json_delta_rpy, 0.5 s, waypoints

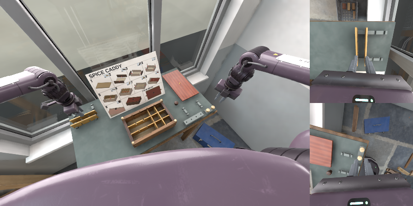R 434 -441 151, 0 0 -100, -77 -64 0, 17. L 488 368 116, -1 0 -100, 96 27 -1, 22. Base. Camera 124 -11 714, 52 -8 -85, -15 -99 0

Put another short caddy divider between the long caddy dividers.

{"right": {"position": {"x": 0.2, "y": 0.1, "z": -0.1}}, "left": {"position": {"x": 5.3, "y": 23.9, "z": -30.8}, "rotation": {"roll": 0.2, "pitch": -0.5, "yaw": 5.0}}}
